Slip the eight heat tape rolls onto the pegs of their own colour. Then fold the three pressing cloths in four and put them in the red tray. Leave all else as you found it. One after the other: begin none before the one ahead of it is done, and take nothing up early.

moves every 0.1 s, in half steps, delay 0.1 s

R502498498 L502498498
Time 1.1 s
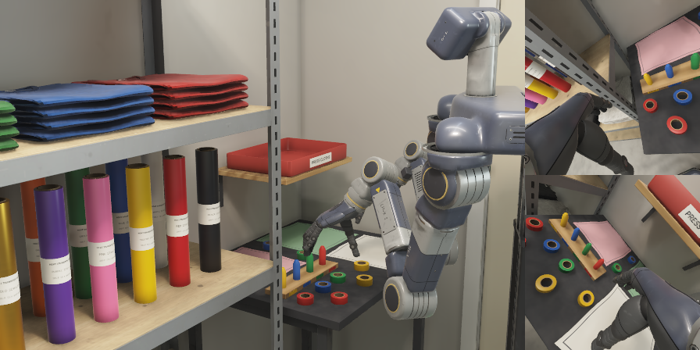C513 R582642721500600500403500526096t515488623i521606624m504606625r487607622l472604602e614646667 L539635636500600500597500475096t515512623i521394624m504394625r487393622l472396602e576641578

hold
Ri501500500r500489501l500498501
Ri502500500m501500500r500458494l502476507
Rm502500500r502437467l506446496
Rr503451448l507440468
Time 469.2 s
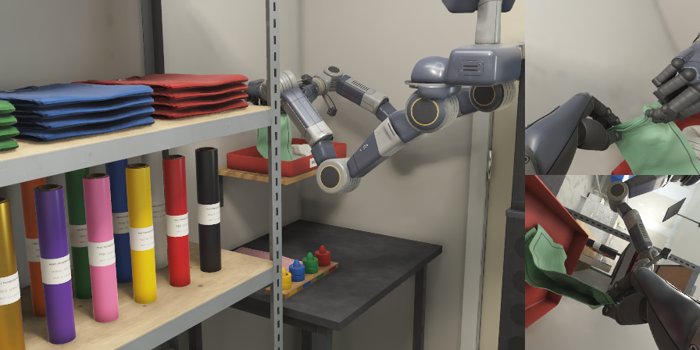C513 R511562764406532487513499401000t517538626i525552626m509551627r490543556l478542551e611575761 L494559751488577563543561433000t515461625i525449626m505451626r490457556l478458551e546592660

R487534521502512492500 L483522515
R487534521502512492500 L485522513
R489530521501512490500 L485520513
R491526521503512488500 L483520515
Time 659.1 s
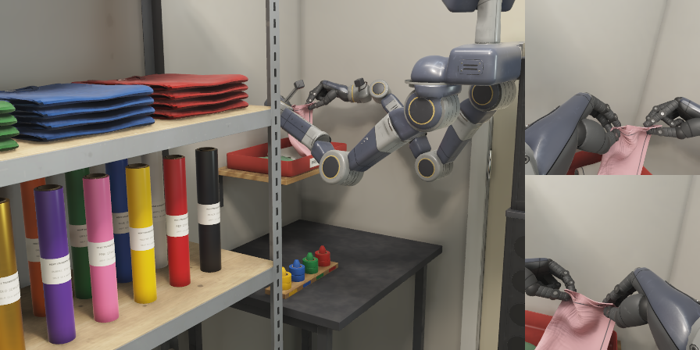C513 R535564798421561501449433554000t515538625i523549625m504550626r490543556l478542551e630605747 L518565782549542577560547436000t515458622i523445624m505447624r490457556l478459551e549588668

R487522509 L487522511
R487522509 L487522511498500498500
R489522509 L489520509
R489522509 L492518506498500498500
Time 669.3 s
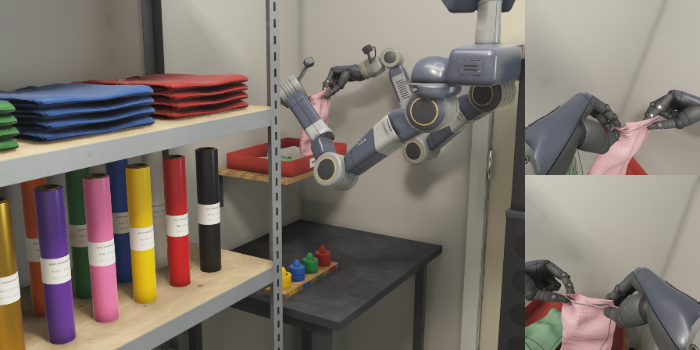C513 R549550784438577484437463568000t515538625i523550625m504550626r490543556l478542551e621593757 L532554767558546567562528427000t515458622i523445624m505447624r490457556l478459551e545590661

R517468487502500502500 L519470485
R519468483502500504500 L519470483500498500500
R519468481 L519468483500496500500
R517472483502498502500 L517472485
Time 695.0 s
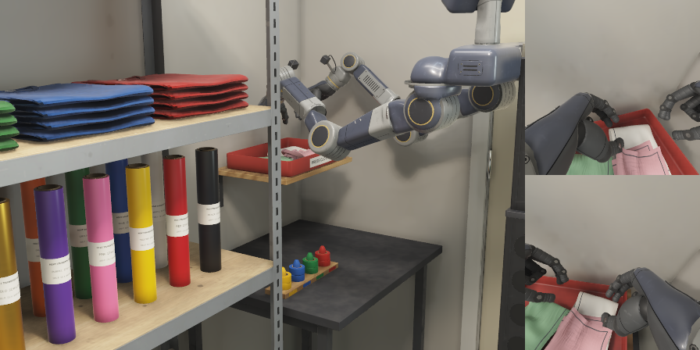C513 R531572800464586465431501573026t515526624i524568625m506567625r490541566l479539560e614580762 L510573779538577551580500440026t515474624i524433625m506433625r490459566l479461560e542572674

hold
R507496488502500502500t500491500i500509500m500509500 L511496485500500504500t500509500i500490500m500490500
R517492477504498504500t500483500i500517500m500517500 L520492473500500506500t500518500i500482500m500482500
R526490464506498506500t500476500i500523500m500523500 L529490458500500508500t500524500i500476500m500476500
R533488456508496505500t500474500i500525500m500525500 L535488452503500510500t500526500i500475500m500475500
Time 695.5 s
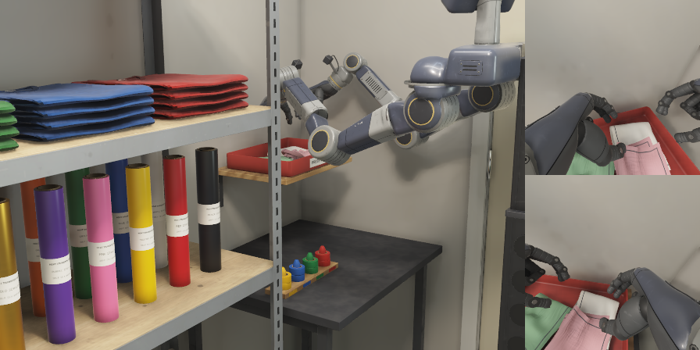C513 R534571796462586467431497572059t515510625i524585625m506584625r490541566l479539560e616584760 L513572774535578552580504440061t515491624i524415625m506415625r490459566l479461560e542577670

R537488452508496505500t500480499i500516500m500520500 L537486450503500512500t500520499i500482500m500481500
R537488454508496504500t500489498 L537486450501500512500
R533488458508496504500i500504500 L537486452499500510500i500497500
R532488460508494505500 L537488452501502510500
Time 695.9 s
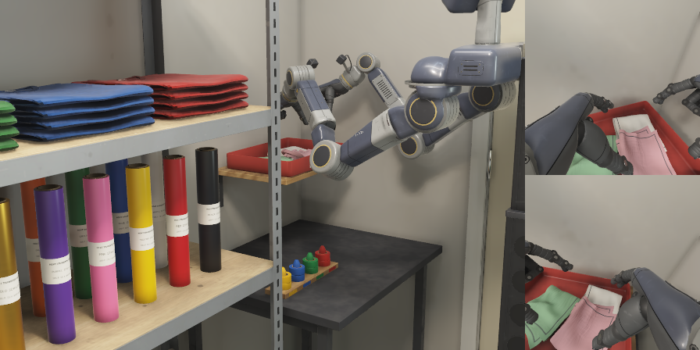C513 R542569786459587472429489570096t515491624i524602625m507604625r490541566l479539560e619590757 L521569763528580553580511441096t515510623i524396625m506396625r490459566l479461560e543585664

R532488460508494505500i500502500 L535488450501502512500
R532488460508496505500 L535488448501500512500
R534490460508496505500e518518493 L537488448501500510500
R533492458506496506500 L537490448501500510500
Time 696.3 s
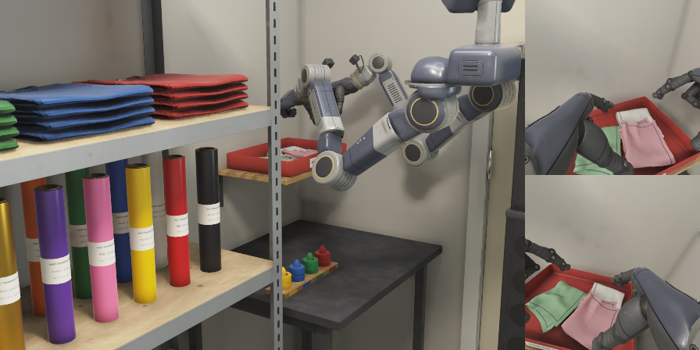C513 R548566778456587477428481567096t515490623i524603625m507604625r490541566l479539560e622595754 L528567752521581554579519441096t515510623i524397625m506396625r490459566l479461560e544591658

R535496458506496504500 L533496446501500510500e502520470
R536500460506496504500 L531502444500500508500
R534502460504496506500 L527504444502500508500
R535502458504496506500 L525504444502500508500
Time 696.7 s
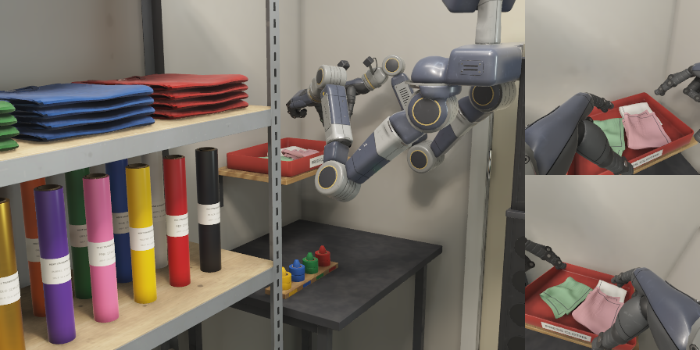C513 R555566769453586480427476564096t515490623i524603625m507604625r490541566l479539560e625601751 L534567741515582556577526442096t515510623i524397625m506396625r490459566l479461560e546596652

R538504460504496506500 L525504442500500506500
R538506462504494506500 L524504440502500506500
R538506462504494506500 L524506440502500506500
R538506460504496506500 L525504442502500508500
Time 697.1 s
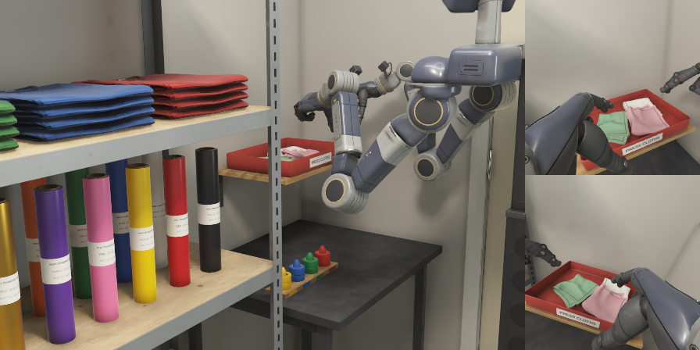C513 R563568761450585481426470560096t515490623i524603625m507604625r490541566l479539560e630606746 L538568728510581557576531443096t515510623i524397625m506396625r490459566l479461560e550603645

R536504460504496504500 L525504444500500508500
R536504460504496504500 L525504446500500506500
R534504462502496506500 L523504450500500506500
R530504468502496504500 L521502457502500506500
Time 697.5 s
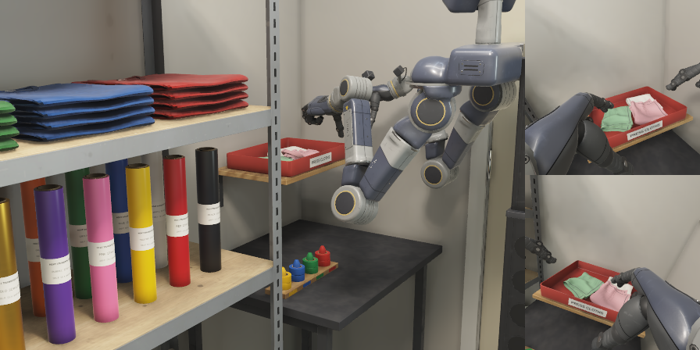C513 R570569752447583483426465557096t515490623i524603625m507604625r490541566l479539560e635611741 L543569717506581559575535444096t515510623i524397625m506396625r490459566l479461560e555608639

R525502476502498504500 L516502465
R517502483502498502500 L511502475500500502500
L507500488
R504500498 L504500496
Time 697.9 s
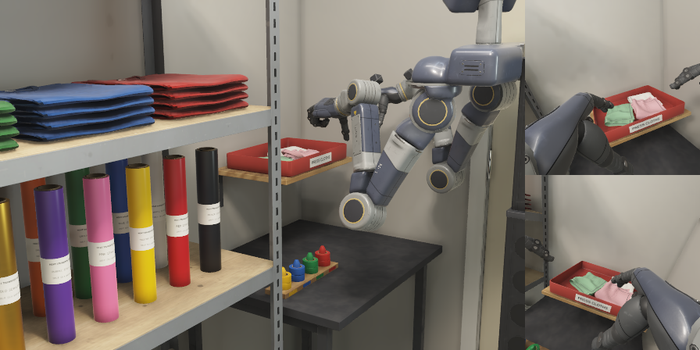C513 R573569749446583483426463556096t515490623i524603625m507604625r490541566l479539560e637612739 L545569711504580559574538444096t515510623i524397625m506396625r490459566l479461560e559610636

hold
hold
R502498498 L502498498
hold
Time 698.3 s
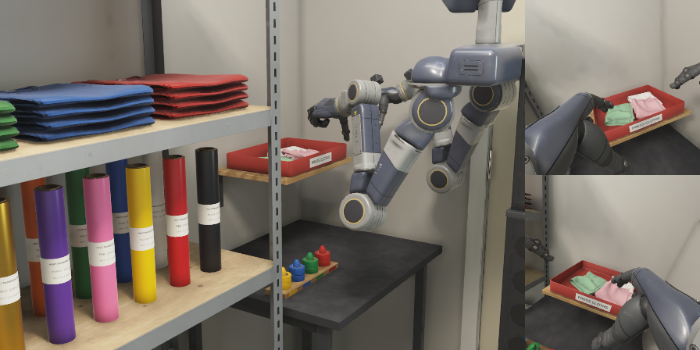C513 R573569749446583483426463556096t515490623i524603625m507604625r490541566l479539560e637612739 L545569711504581559574537444096t515510623i524397625m506396625r490459566l479461560e559610636

hold
hold
hold
hold
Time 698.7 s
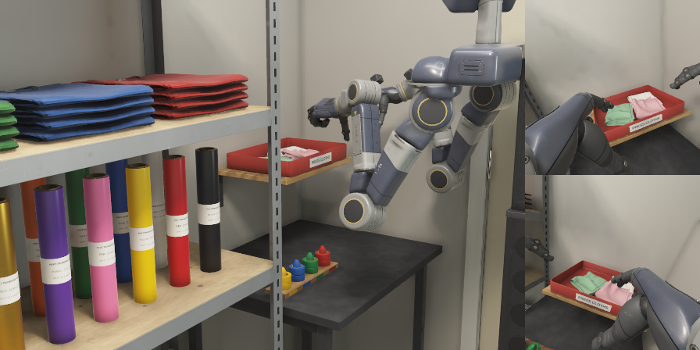C513 R573569749446583483426463556096t515490623i524603625m507604625r490541566l479539560e637612739 L545569711504581559574537444096t515510623i524397625m506396625r490459566l479461560e558610636

hold
hold
hold
hold
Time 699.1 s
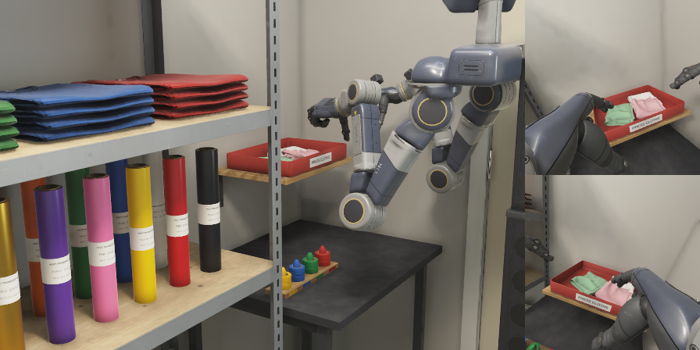C513 R573569749446583483426463556096t515490623i524603625m507604625r490541566l479539560e637612739 L545569711504581559574537444096t515510623i524397625m506396625r490459566l479461560e558610636

done
